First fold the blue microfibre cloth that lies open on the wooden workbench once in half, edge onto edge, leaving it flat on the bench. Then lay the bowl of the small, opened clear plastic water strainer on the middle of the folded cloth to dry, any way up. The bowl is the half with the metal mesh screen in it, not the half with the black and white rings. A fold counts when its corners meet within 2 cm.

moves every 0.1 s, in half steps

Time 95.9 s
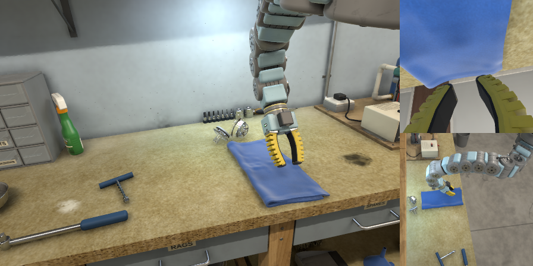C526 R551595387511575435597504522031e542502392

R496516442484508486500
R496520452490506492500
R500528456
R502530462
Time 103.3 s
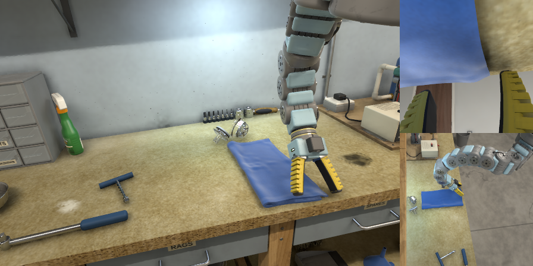C526 R564606371503570428597514518081e558509393

hold
hold
hold
R496498500
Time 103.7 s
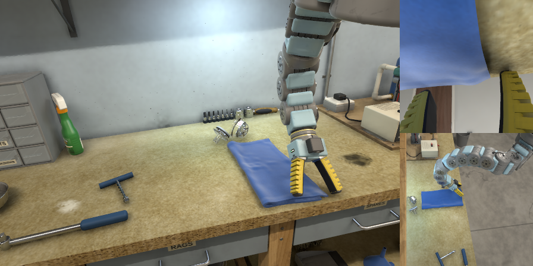C526 R564606371503570429597514518081e558509393

R494496500
R492498498
R492500498
R492500498
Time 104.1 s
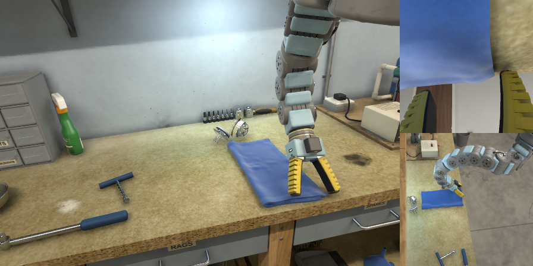C526 R562606371503570429597514518081e557508393

R494500498
R494498498
R494496498
R494494498
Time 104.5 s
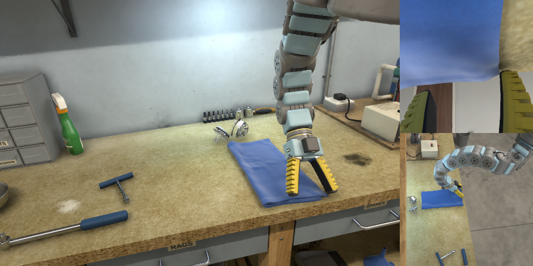C526 R560605371503570429597514518081e556508393

R494494498
R492496500
R492496498
R492498498
